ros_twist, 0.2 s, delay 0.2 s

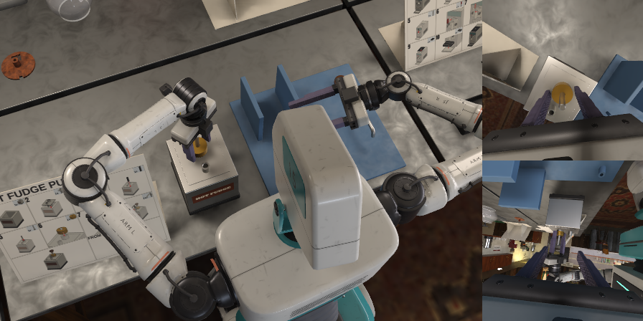R 370 -173 273, 22 93 -29, -97 23 0, 75. L 449 74 186, 0 0 -100, 54 -84 0, 61. Base. Camera -189 240 1460, 39 -18 -90, -42 -91 -1

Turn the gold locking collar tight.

right_twist: {linear: {x: 0.000, y: 0.000, z: 0.000}, angular: {x: 0.00, y: 0.00, z: 0.00}}
right_gripper: {position: 0.075}
left_twist: {linear: {x: 0.005, y: -0.001, z: -0.002}, angular: {x: -0.03, y: 0.02, z: 1.95}}
left_gripper: {position: 0.061}
cmd_vel: {linear: {x: 0.000, y: 0.000}, angular: {z: 0.00}}
